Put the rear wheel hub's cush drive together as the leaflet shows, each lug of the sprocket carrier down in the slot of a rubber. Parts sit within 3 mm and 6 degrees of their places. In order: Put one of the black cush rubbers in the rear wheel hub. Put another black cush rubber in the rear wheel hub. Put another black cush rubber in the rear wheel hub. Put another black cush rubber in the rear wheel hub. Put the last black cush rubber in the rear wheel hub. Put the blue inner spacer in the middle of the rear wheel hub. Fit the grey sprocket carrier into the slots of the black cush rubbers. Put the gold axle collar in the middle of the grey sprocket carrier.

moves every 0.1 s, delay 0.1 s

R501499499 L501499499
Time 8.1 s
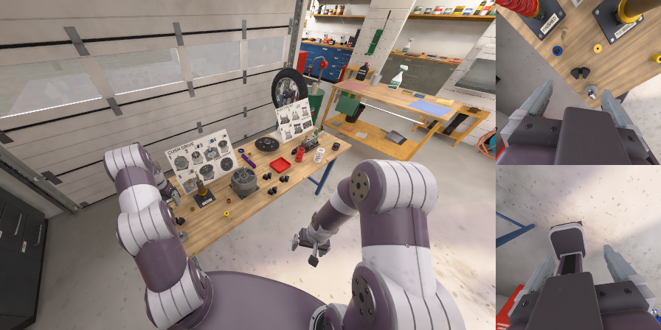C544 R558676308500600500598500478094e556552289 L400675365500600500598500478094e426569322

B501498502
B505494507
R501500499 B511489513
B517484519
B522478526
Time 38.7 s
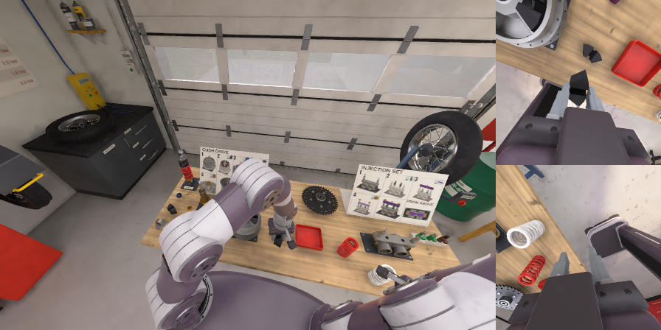C544 R614676266499600500451500413040e592553259 L530680324501600500600499499034e502564301

L475479512500534501500
L474479511500534501500
L474479513501534500500
L473479515501535500500
L471482516500534501500
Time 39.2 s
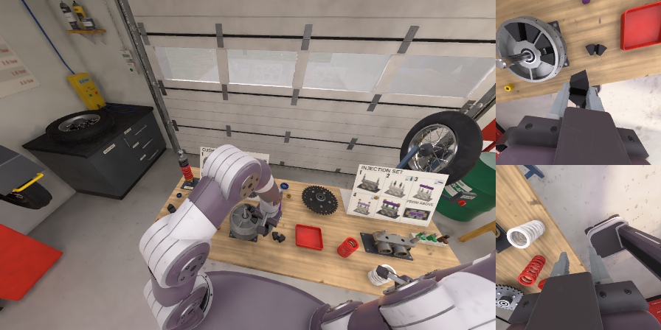C544 R614676266499600500451500413040e592553259 L517669331501600500579499439034e491555301

L469487516500534501500
L465499517500534501500
L463511517501534501500
L470523513501529501500
L479530507501523501500
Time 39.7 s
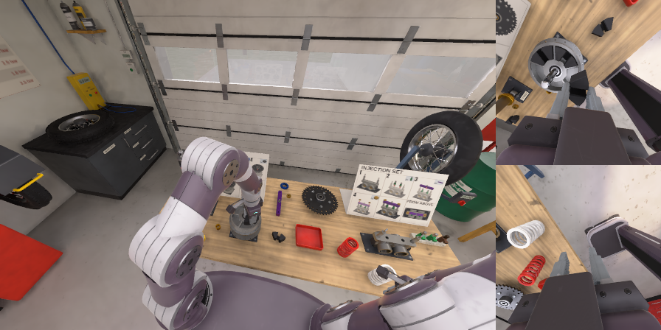C544 R614676266499600500451500413040e592553259 L500668340501600499528499404034e481553305

L489526504501513501500
L495517502501505500500
L498509500
L499502499500500500500
L499499499
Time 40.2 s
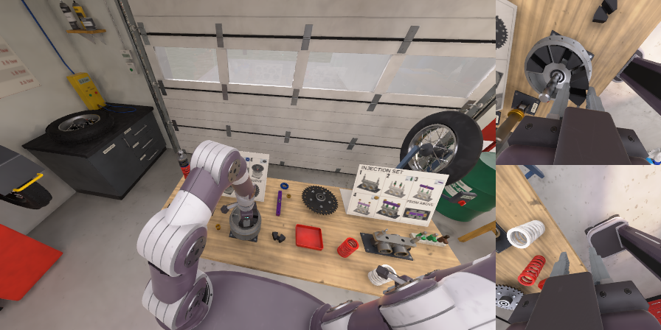C544 R614676266499600500451500413040e592553259 L496679341500600500512500401034e481560312

hold
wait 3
L500501500
L501503501
L501506501
L501508500
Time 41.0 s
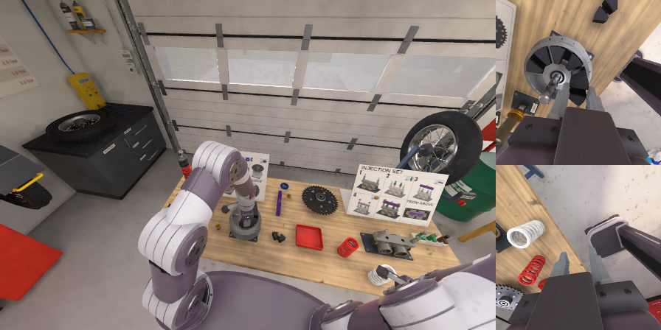C544 R614676266499600500451500413040e592553259 L497679342500600500512500401034e482561313

L500511499
L499512499
L498508499
R499500500
hold
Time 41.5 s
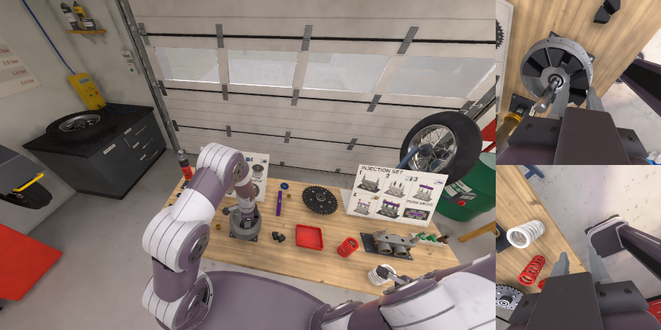C544 R614676267499600500451500413040e593553260 L498683343501600500512500401034e483563316

hold
L499496499
L499487498
L500486499
hold
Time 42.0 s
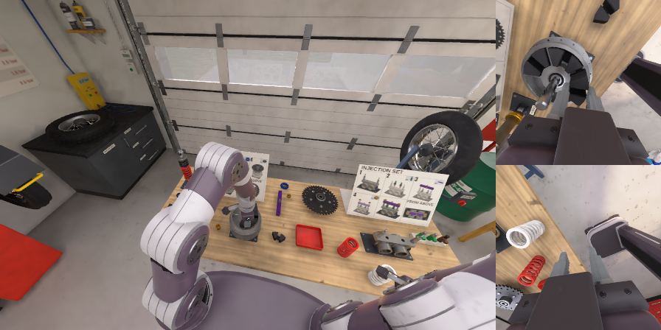C544 R614676266499600500451500413040e592553259 L497680342500600500512500401034e482561313

hold
hold
hold
hold
hold
L497501500
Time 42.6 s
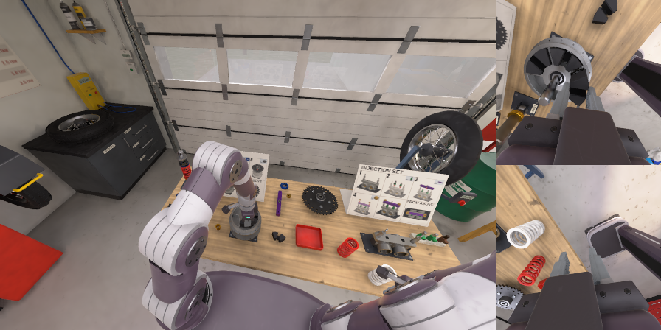C544 R614676266499600500451500413040e592553259 L497679342500600500512500401034e482560312

L496503501
L498504501
L499506500
L500510499
L500512499
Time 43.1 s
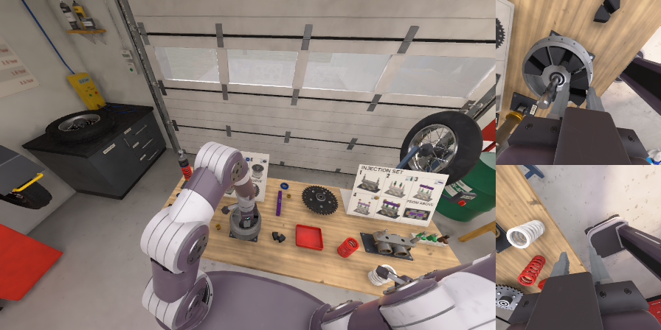C544 R614676266499600500451500413040e592553259 L497682342500600500512500401034e482562314

L499508499
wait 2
L499499499
L499500500
L499505500
L499509500
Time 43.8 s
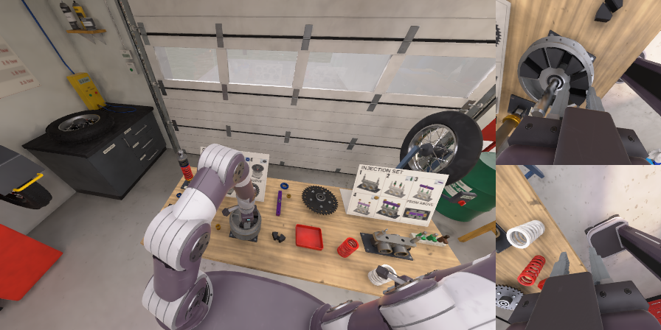C544 R614676266499600500451500413040e592553259 L497685342500600500512500401034e483565316

L499509500
L499506500
hold
hold
hold
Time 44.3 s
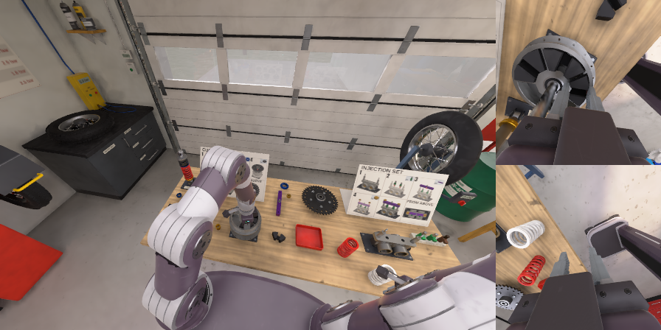C544 R614676266499600500451500413040e592553259 L497689342500600500512500401034e484568318

hold
L500500499500500499515
L500500499500500499506
L499500500
L498500500500500500500
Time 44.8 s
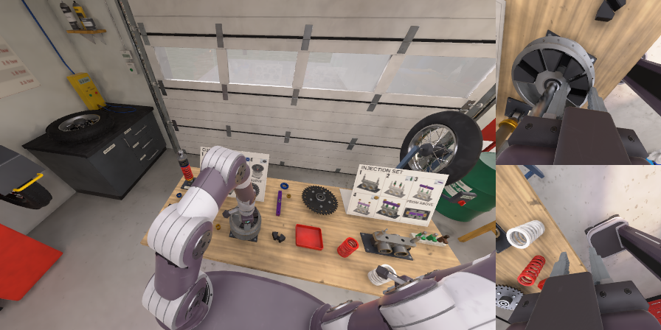C544 R614676266499600500451500413040e592553259 L497689342500600500512500401040e484568318

L499494499
L499484498
L504474497500502500500
L511466495500506500500
L523469495500510500500
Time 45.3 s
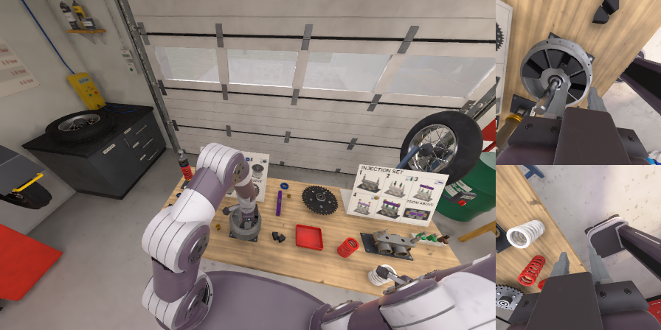C544 R614676266499600500451500413040e592553259 L498681341500600500510500400040e483563314

L536481494500512500500
L542496493499514500512
L544507492499516500500
L543517492500517500500
L541524493500517499500
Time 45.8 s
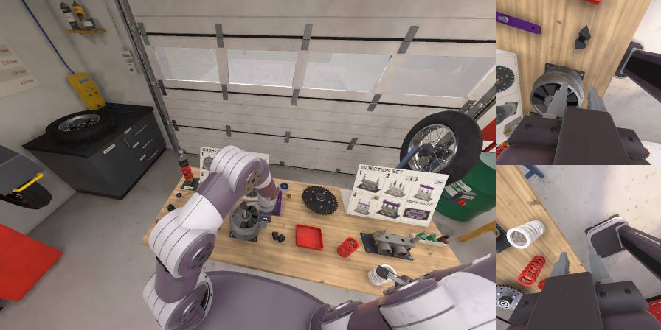C544 R614676266499600500451500413040e592553259 L519677338499600500484500401040e492561308

L539530494500516499500
L535536496500514499500
L527538497500511499500
L516535499500508498500
L508527500500505498500
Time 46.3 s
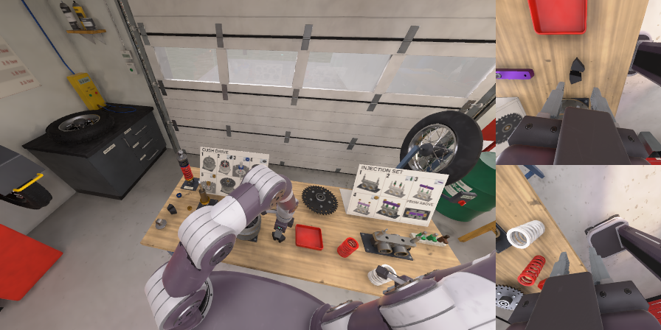C544 R614676266499600500451500413040e592553259 L537694336499600500460499408052e507577310

L502518500
L499510499
hold
hold
hold
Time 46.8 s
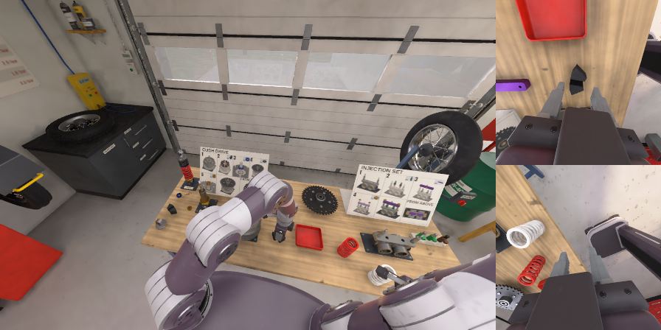C544 R614676266499600500451500413040e592553259 L538701336500600500457500409052e510585312

L499509500
L499518500
L499521500
L500518500
L499512499
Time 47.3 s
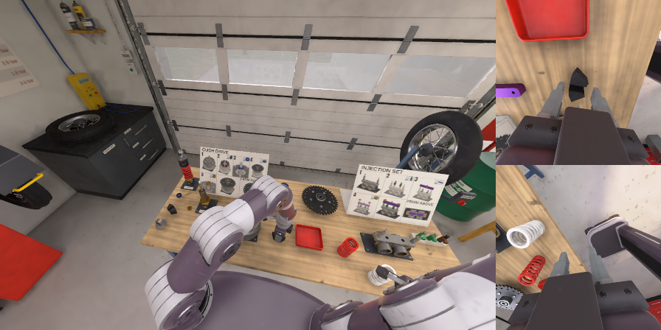C544 R614676266499600500451500413040e592553259 L538709337500600499458499409052e511590313

L499505499
L498502500
L499500500
hold
L499499499501500500469
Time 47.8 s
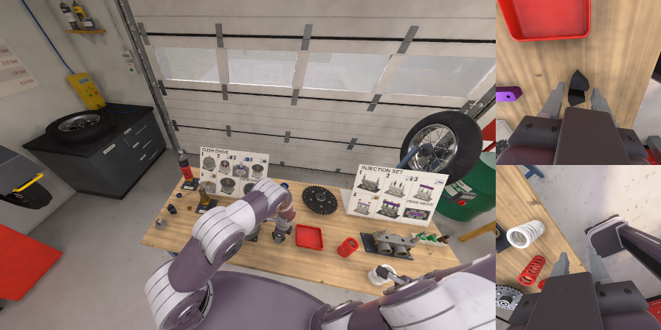C544 R614676266499600500451500413040e592553259 L538712337500600500458500409052e512594314

hold
L499499499500500500500
hold
L499497500
L499490500
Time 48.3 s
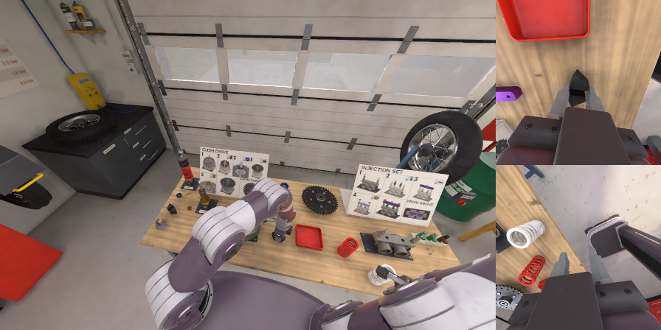C544 R614676266499600500451500413040e592553259 L538712336500600500458500409034e512593314

L498481500
L498478500
L498479500
L498486500
hold
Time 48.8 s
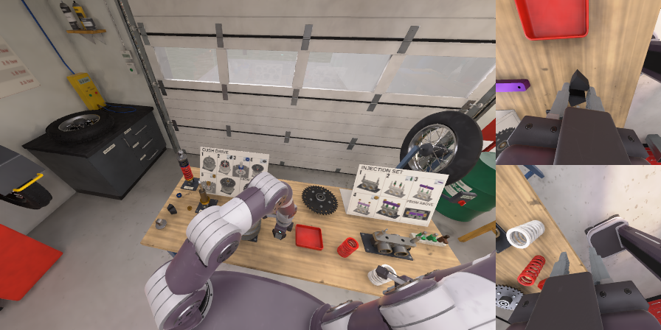C544 R614676266499600500451500413040e592553259 L538702337500600500458500409034e510586313

L499499499
hold
L499498500
L497490505500499500500
L494480511500497500500
L489469518500491500500
